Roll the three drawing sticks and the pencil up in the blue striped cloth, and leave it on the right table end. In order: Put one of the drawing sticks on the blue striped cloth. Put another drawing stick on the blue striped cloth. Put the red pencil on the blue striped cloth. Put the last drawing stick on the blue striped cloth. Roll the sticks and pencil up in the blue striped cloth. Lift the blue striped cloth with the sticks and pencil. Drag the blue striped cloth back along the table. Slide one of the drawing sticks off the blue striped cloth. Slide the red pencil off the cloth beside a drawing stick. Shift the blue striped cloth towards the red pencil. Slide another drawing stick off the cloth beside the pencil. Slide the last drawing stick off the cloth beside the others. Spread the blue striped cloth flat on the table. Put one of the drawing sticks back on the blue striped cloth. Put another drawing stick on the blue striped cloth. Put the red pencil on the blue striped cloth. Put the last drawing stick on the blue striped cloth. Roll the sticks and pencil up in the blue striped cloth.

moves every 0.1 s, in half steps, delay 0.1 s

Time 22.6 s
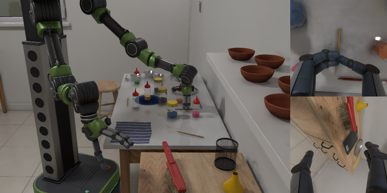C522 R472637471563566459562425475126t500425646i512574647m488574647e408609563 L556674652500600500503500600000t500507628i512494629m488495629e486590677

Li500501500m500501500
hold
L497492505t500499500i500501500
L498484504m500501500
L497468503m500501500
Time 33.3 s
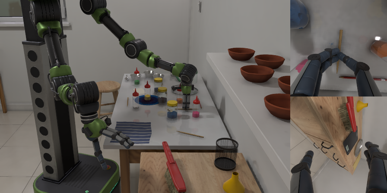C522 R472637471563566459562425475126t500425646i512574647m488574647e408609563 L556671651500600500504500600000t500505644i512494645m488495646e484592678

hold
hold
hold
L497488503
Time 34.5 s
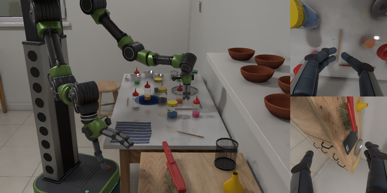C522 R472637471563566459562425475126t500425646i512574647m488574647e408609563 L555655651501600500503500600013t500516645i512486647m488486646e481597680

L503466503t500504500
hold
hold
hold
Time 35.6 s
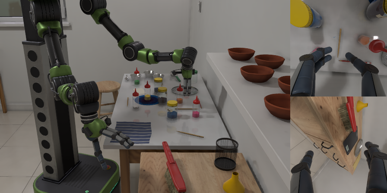C522 R472637471563566459562425475126t500425646i512574647m488574647e408609563 L556649651501600500503500600042t500530648i512471649m488470649e481596680

Li500472496
Lt500517496i500484496m500482496
hold
hold
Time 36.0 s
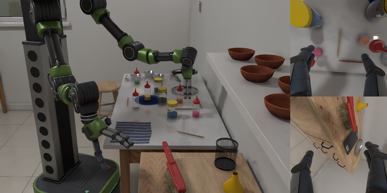C522 R472637471563566459562425475126t500425646i512574647m488574647e408609563 L556649651501600500503500600124t500570647i512430648m488428648e481596680

Li500499500
Lt500496501i500503501m500503501
Lt500497500i500503500m500503500
Lt500496501i500503501m500503501
Lt500489503i500509502m500509502
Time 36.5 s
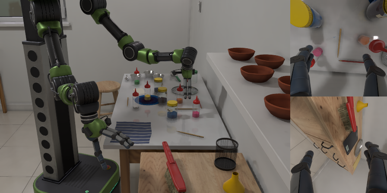C522 R472637471563566459562425475126t500425646i512574647m488574647e408609563 L556649651501600500503500600126t500572647i512429647m488428648e481596680

Lt500500499i500499500m500499500
Lt500494501i500505501m500505501
Lt500505497i500497498m500498498
Lt500498500i500502500m500501500
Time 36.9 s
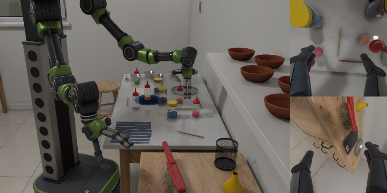C522 R472637471563566459562425475126t500425646i512574647m488574647e408609563 L556649651501600500503500600116t500566647i512433648m488433649e481596680

Lt500504498i500497498m500497498
Lt500497500i500501500m500501500
Lt500500499i500500499m500500499
Lt500493499i500507499m500507499
Lt500492499i500510499m500510499
L498498504i500511499m500510499
Lt500489500i500512500m500511500
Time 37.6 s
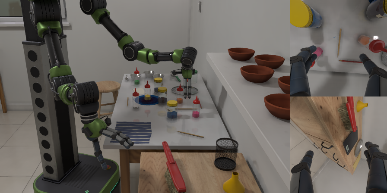C522 R472637471563566459562425475126t500425646i512574647m488574647e408609563 L556649651501600500503500600106t500562646i512439647m488439647e481596680

Lt500494501i500504501m500503501
L498500504501500502500t500485501i500510501m500510501
Lt500495500i500507500m500506500
L498500504t500490494i500511495m500510498
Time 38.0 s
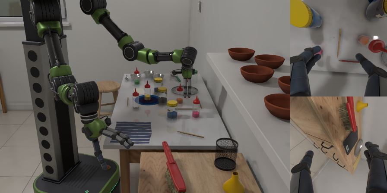C522 R472637471563566459562425475126t500425646i512574647m488574647e408609563 L556649652500600500503500600086t500551646i512448647m488447647e481596680

L498504504t500490488i500511490m500510492
L498514504t500487485i500513485m500512488
L498526501t500488489i500511488m500512486
L500538503t500489494i500510493m500511490
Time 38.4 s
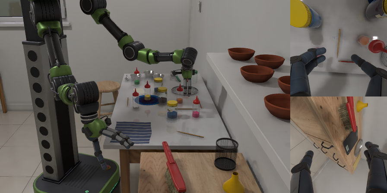C522 R472637471563566459562425475126t500425646i512574647m488574647e408609563 L556650652500600501503499600057t500537636i512464638m488462640e482596680

L500544503t500490498i500510498m500510495
L498554504502500499500i500511499m500509498
L498560501503500500500t500494499i500506499m500511499
L497564503504500499500t500494500i500505500m500505500
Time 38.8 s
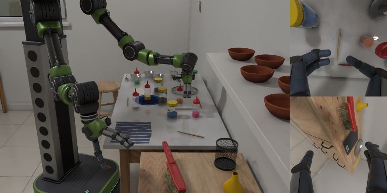C522 R472637471563566459562425475126t500425646i512574647m488574647e408609563 L556658652500600501503499600032t500525630i512477631m488475631e482595680

L498560501504500499500t500494500i500504500m500505500
L497550503504500499500t500497498i500503499m500502499
L496540501t500494496i500506498m500506498
L496528501503500500500t500498499i500501500m500501500
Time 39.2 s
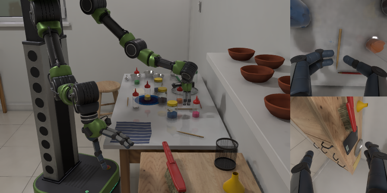C522 R472637471563566459562425475126t500425646i512574647m488574647e408609563 L556669652500600504503496600020t500519630i512482631m488481631e485591677

L497520503t500496499i500502499m500502499
L497510503t500502502i500499501m500499501
Li500499501
hold
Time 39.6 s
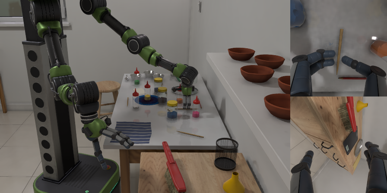C522 R472637471563566459562425475126t500425646i512574647m488574647e408609563 L556673652499600506503495600014t500515628i512485630m488484630e488584674

hold
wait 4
R500500503 L495500504e503498497
R500504503 L495502504e503500497
R500506503 L495504504e503504497
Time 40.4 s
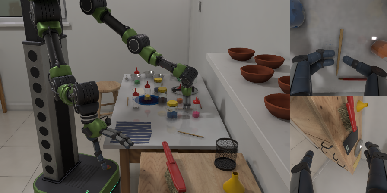C522 R472637471563566459562425475126t500425646i512574647m488574647e408609563 L556674651500600505503495600017t500518629i512484631m488483630e488584674

R498506501 L498506504e503504497
R497508503 L498508504e503506497
R497508503 L498508504e503506497
R498508504 L495506504e503504497
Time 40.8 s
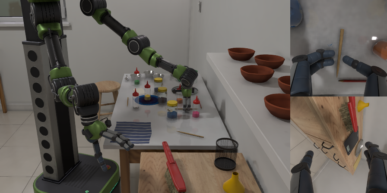C522 R472639470563566459562425475126t500425646i512574647m488574647e409611563 L556676651500600505503495600017t500518629i512484631m488483630e488586674

R500506503 L495506504e503504497
R500506503 L495506504e503504497
R500506503 L495506504e503504497
Le503500497
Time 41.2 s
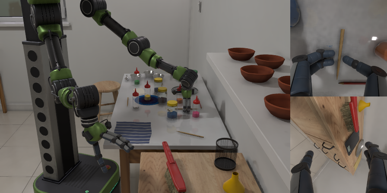C522 R472641471563566459562425475126t500425646i512574647m488574647e408612563 L556677651500600505503495600017t500518629i512484630m488483630e488588674

R498502501 L495502504
R500496503 L495496504
hold
Lm500500501
